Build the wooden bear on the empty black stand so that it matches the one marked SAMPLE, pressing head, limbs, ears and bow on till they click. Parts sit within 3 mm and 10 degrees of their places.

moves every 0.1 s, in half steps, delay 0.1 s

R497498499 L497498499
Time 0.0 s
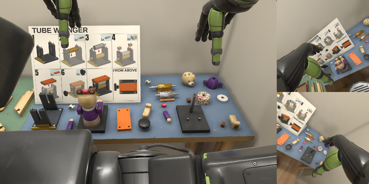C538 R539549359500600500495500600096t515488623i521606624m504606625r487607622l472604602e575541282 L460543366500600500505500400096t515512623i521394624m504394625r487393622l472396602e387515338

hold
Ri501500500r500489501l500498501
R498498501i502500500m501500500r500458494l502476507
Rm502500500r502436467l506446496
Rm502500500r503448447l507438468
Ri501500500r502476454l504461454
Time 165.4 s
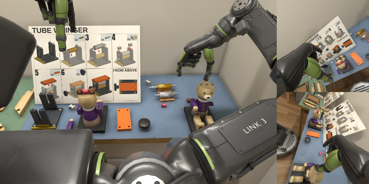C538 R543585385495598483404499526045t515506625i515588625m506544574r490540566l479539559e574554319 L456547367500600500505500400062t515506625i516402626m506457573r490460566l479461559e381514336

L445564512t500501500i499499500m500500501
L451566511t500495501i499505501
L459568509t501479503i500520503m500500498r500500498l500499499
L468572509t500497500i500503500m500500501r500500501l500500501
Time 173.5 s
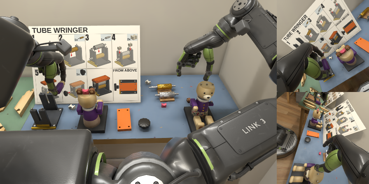C538 R542585385495598483404499526045t515506625i515588625m506544574r490540566l479539559e574554319 L441586373499600501491500400030t515485624i515424625m506455563r490458556l478458551e362534345

L536470512500532500500
L539476513499532498500
L539484513501532497500
L535494510502530499500e516508512
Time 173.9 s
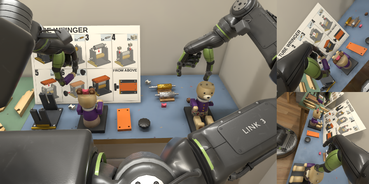C538 R542585385495598483404499526045t515506625i515588625m506544574r490540566l479539559e574554319 L450580376500600500468500405030t515485624i515424625m506455563r490457556l478458551e363535347

L534498508500530500500e518508513
L539500508500532500500
L541500507502532499500
L541500507501532497500
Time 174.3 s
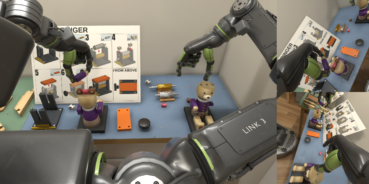C538 R542585385495598483404499526045t515506625i515588625m506544574r490540566l479539559e574554319 L458580379499600500446500416030t515485624i515424625m506455563r490457556l478458551e367537350

L541500504499530498500
L541500504500530500500
L544498505502532499500
L544498505501532497500
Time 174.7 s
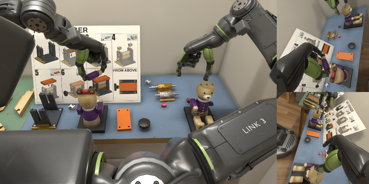C538 R542585385495598483404499526045t515506625i515588625m506544574r490540566l479539559e574554319 L468581380499600500428500431030t515485624i515424625m506455563r490457556l478458551e373541354

L542500506499530498500
L544502505500530500500
L546502504502532499500e546516513
L549504505502532499500e547516510
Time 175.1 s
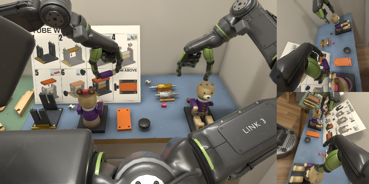C538 R542585385495598483404499526045t515506625i515588625m506544574r490540566l479539559e574554319 L478581382500600500414500450030t515485624i515424625m506455563r490457556l478458551e381546358

L548508508502532499500
L548516508499532498500
L548528508499530498500
L547544506500530500500e556526506
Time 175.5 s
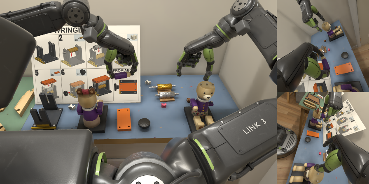C538 R542585385495598483404499526045t515506625i515588625m506544574r490540566l479539559e574554319 L489584384500600500404500472030t515485624i515424625m506455563r490457556l478458551e392551360

L547556506502532499500e553516500
L548566508502532499500e559526499
L548572508502530499500e564546499
L549572505502528499500e569556496
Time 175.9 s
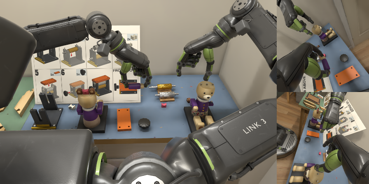C538 R542585385495598483404499526045t515506625i515588625m506544574r490540566l479539559e574554319 L500598386500600500400500495030t515485624i515424625m506455563r490457556l478458551e404557361

L540558505502522499500e562550493
L527540503502516499500e547530490
L513522502502510499500
hold
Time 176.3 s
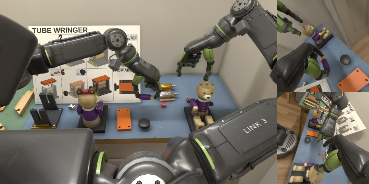C538 R543586385495598483404499526045t515506625i515588625m506544574r490540566l479539559e574554319 L508610388500600500401500511030t515485624i515424625m506455563r490457556l478458551e416566360

hold
hold
hold
L499498498e505492497
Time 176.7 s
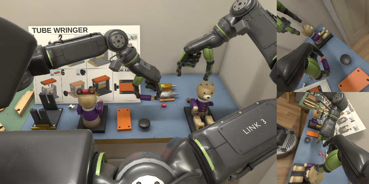C538 R542585385495598483404499526045t515506625i515588625m506544574r490540566l479539559e574554319 L508610388500600501401500511030t515485624i515424625m506455563r490457556l478458551e417567360

Le507476496
Le509466495
Le510460492
L498498497499500498500e513458490
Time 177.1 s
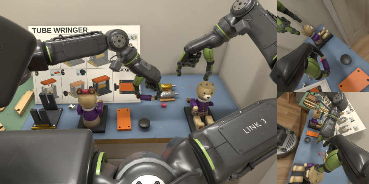C538 R542585385495598483404499526045t515506625i515588625m506544574r490540566l479539559e574554319 L508610388500600501401500511030t515485624i515424625m506455563r490457556l478458551e417563359

Le512464489
L497496499e516466487
Le519468485
Le521470484
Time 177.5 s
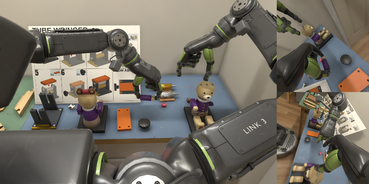C538 R542585385495598483404499526045t515506625i515588625m506544574r490540566l479539559e574554319 L508610388501600500401501511030t515485624i515424625m506455563r490457556l478458551e419554357

Le521474484
hold
Le512492493
hold
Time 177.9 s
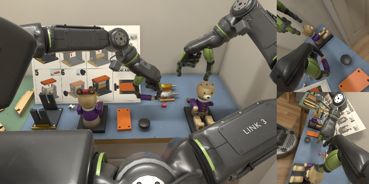C538 R542585385495598483404499526045t515506625i515588625m506544574r490540566l479539559e574554319 L508610388501600500401501511030t515485624i515424625m506455563r490457556l478458551e422548354

hold
hold
L498508497
L498518497
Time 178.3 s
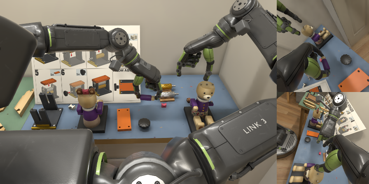C538 R542585385495598483404499526045t515506625i515588625m506544574r490540566l479539559e574554319 L508610388501600500401501511030t515485624i515424625m506455563r490457556l478458551e422547353

L499532498e501532511
L501542497501500502500e501544513
L503544496e503542510
L503538496e504536507
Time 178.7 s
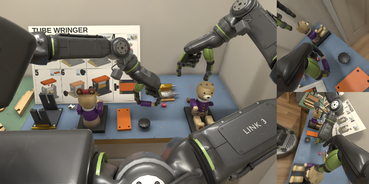C538 R542585385495598483404499526045t515506625i515588625m506544574r490540566l479539559e574554319 L508618388500600500401500511030t515485624i515424625m506455563r490457556l478458551e422553355

L501528497e505528504
L499518498e504520503
Le503512501
L498500497
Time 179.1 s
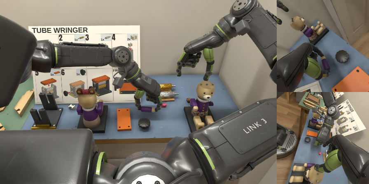C538 R542585385495598483404499526045t515506625i515588625m506544574r490540566l479539559e574554319 L509624388500600500401500511030t515485624i515424625m506455563r490457556l478458551e422559357

hold
hold
L499498498
L499502498
L499508498
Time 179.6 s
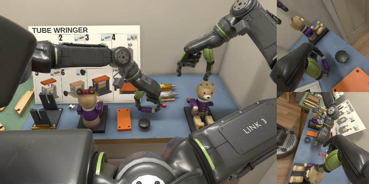C538 R542585385495598483404499526045t515506625i515588625m506544574r490540566l479539559e574554319 L509624388500600500401500511030t515485624i515424625m506455563r490457556l478458551e422559357

L499510498e501520502
L499508498e499522503
L496508497e502518503
L496506497e501514502
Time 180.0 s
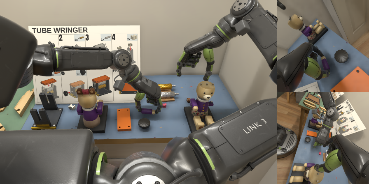C538 R542585385495598483404499526045t515506625i515588625m506544574r490540566l479539559e574554319 L509627388500600500401500512030t515485624i515424625m506455563r490457556l478458551e421562358

L498504497e503512501
L499502498e504512500
L499502498e504514500
L499502498e504514500
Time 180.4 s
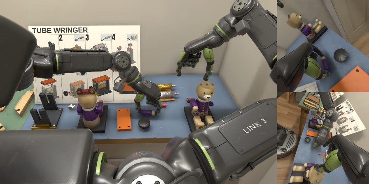C538 R542585385495598483404499526045t515506625i515588625m506544574r490540566l479539559e574554319 L509628388500600500401500511030t515485624i515424625m506455563r490457556l478458551e421565358

Le504510500
L497500499
Le500512500
L499500498
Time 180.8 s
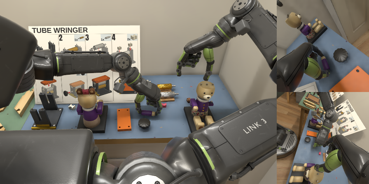C538 R542585385495598483404499526045t515506625i515588625m506544574r490540566l479539559e574554319 L509629388500600500401500511030t515485624i515424625m506455563r490457556l478458551e421566358

L498502497
Le503514501
L499498498e505504497
L497498499
